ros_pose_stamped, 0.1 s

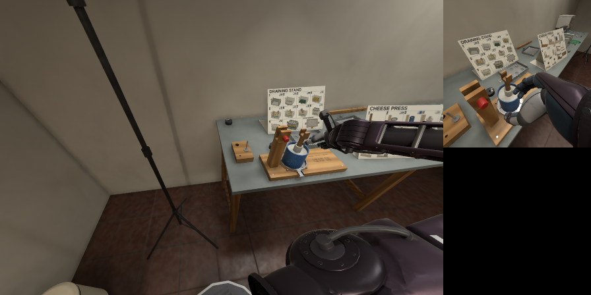R 327 -545 278, 62 10 -78, 3 -99 -11, 38, tips 13 14 104, 20 64 105, 5 64 105, -8 34 56, -18 33 50. Base. Head -30 42. Camera 122 -46 634, 64 -37 -67, -50 -87 0
pose: {position: {x: 0.3275, y: -0.5451, z: 0.2783}, orientation: {x: -0.944, y: 0.003, z: -0.326, w: 0.055}}
gripper: {position: 0.0379}
thumb: {thumb_x: 0.0130, thumb_y: 0.0139, thumb_z: 0.1041}
index: {index_x: 0.0197, index_y: 0.0644, index_z: 0.1049}
middle: {middle_x: 0.0050, middle_y: 0.0644, middle_z: 0.1047}
ring: {ring_x: -0.0082, ring_y: 0.0336, ring_z: 0.0556}
little: {little_x: -0.0180, little_y: 0.0330, little_z: 0.0501}
base: {forward: 0.0000, left: 0.0000, turn_left: 0.000}
head: {pan: -0.525, tilt: 0.732}

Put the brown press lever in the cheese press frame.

pose: {position: {x: 0.3193, y: -0.5474, z: 0.2819}, orientation: {x: -0.962, y: -0.062, z: -0.266, w: 0.025}}
gripper: {position: 0.0383}
thumb: {thumb_x: 0.0131, thumb_y: 0.0136, thumb_z: 0.1041}
index: {index_x: 0.0197, index_y: 0.0646, index_z: 0.1050}
middle: {middle_x: 0.0049, middle_y: 0.0646, middle_z: 0.1048}
ring: {ring_x: -0.0081, ring_y: 0.0338, ring_z: 0.0551}
little: {little_x: -0.0178, little_y: 0.0332, little_z: 0.0502}
base: {forward: 0.0000, left: -0.0002, turn_left: 0.000}
